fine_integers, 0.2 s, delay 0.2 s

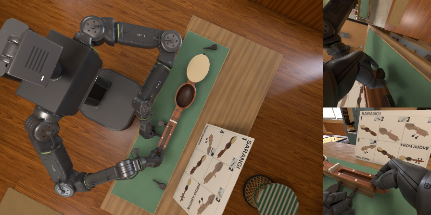R 515 -112 89, 0 62 -78, 100 2 2, 0, tips 16 35 104, 15 44 105, 5 37 56, -9 34 50, -18 34 45. L 441 -59 53, 54 0 -84, 0 100 0, 24, tips 13 -14 105, 13 -64 105, 6 -37 61, -8 -34 53, -18 -33 49. Base. Camera 484 0 1095, -5 7 -100, 90 44 -1
51520,-11199,8850,-18126,-18604,-6534,0,1574,3465,10363,1469,4447,10451,511,3689,5590,-853,3438,4997,-1791,3377,4514,44096,-5854,5330,-27,25724,44,2386,1251,-1400,10468,1272,-6435,10538,559,-3656,6129,-822,-3424,5292,-1800,-3322,4856,0,0,0

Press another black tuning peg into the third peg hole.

51361,-11021,7594,-18169,-18557,-6304,27,1383,3898,10152,1485,4023,10339,510,3686,5577,-889,3521,5012,-1804,3382,4444,42286,-5854,4994,-147,24788,119,915,1248,-2602,10469,1273,-5335,10538,559,-3706,6194,-822,-3424,5492,-1769,-3340,4877,0,-10,0
